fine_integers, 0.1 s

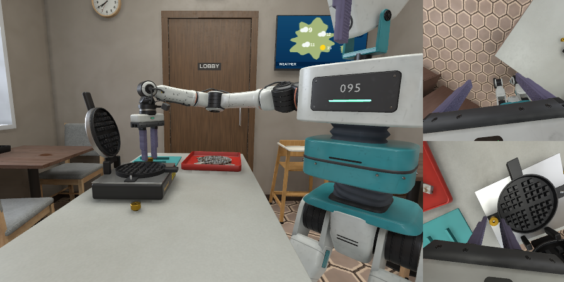R 405 -611 87, 0 0 -100, 97 26 0, 38. L 475 157 387, 0 0 -100, 0 -100 0, 128. Base. Camera 829 217 290, -67 -73 -15, -74 67 1
40470,-61131,8730,-19066,-24912,-9,3776,47498,15695,38686,-31414,-5,-22,12800,0,0,0

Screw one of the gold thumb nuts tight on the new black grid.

40397,-61062,8730,-13346,-28390,6,3776,47502,15687,38690,-31413,-3,-23,12800,-1,-2,-1
